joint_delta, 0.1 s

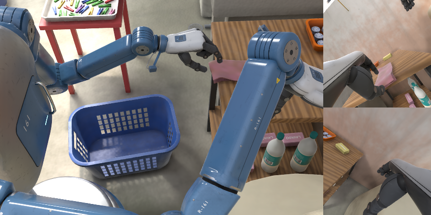R joints 78 12 -56 82 39 -98 51, 863 24 1067, 0 0 -100, 100 0 0, 136, tips 21 -15 175, 30 148 177, 6 149 178, -18 150 173, -40 147 146. L joints -10 24 15 128 21 -46 8, 672 432 847, 62 3 -78, -78 -3 -62, 28, tips 21 -31 176, 22 -101 178, 9 -61 106, -14 -57 94, -30 -55 85. Torso joints 294. Camera 538 -541 1830, -4 61 -79, 100 1 -5

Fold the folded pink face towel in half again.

L475476502495486565489499t500500500i500500500m500500499r500500500l501500500
